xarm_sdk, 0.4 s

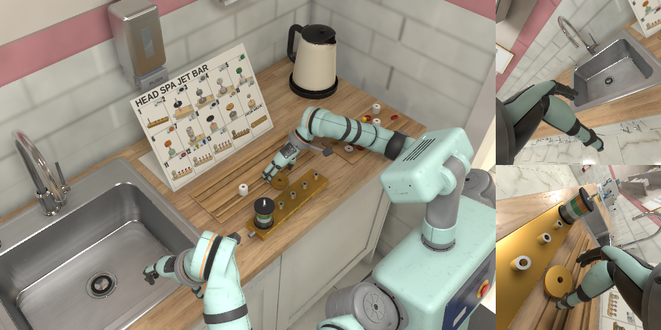R 560 -24 50, 22 -1 -97, 14 99 3, 72, tips 13 -3 105, 20 81 106, 6 81 105. L 356 479 272, 0 1 -100, -91 -42 -1, 81, tips 13 10 103, 18 -89 104, 3 -90 105. Base. Camera -89 690 1118, 50 -46 -73, -68 -73 -1
right.set_servo_cartesian([560.1, -23.9, 50.1, 178.4, 12.8, 171.5])
right.set_gripper_position(754)
right.move_thumb(12.6, -3.1, 104.8)
right.move_index(19.8, 81.0, 105.6)
right.move_middle(5.5, 81.1, 105.5)
left.set_servo_cartesian([356.0, 478.6, 271.9, -179.6, 0.2, -65.2])
left.set_gripper_position(850)
left.move_thumb(12.7, 10.3, 103.3)
left.move_index(17.8, -89.0, 104.3)
left.move_middle(3.4, -89.5, 105.2)
base.move(0.0, 0.0, 0.0)

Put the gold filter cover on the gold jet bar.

right.set_servo_cartesian([555.8, -25.6, 21.3, 178.3, 13.2, 171.4])
right.set_gripper_position(747)
right.move_thumb(12.6, -2.0, 104.8)
right.move_index(19.8, 80.1, 105.5)
right.move_middle(5.5, 80.2, 105.5)
left.set_servo_cartesian([356.0, 478.5, 272.0, -179.6, 0.2, -65.2])
base.move(-0.2, 0.0, 0.0)
